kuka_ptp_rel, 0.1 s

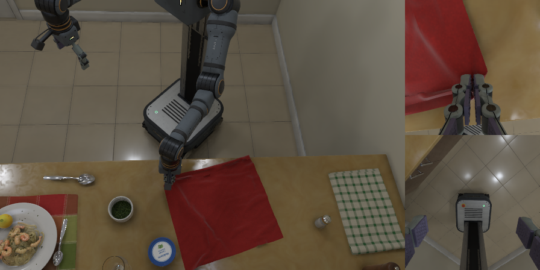R joints 106 -23 11 7 -115 25, 608 27 406, 0 0 -100, 0 -100 0, 106. L joints 44 27 57 17 -96 25, 612 458 68, 11 7 -99, 64 -77 2, 3. Torso joints 809. Camera 918 759 1295, -39 -24 -89, -66 75 8

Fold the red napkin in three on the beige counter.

L: PTP_REL {A1 0.74, A2 -0.95, A3 -2.03, A4 -0.45, A5 0.24, A6 0.00}
L: GRIP(0.0)
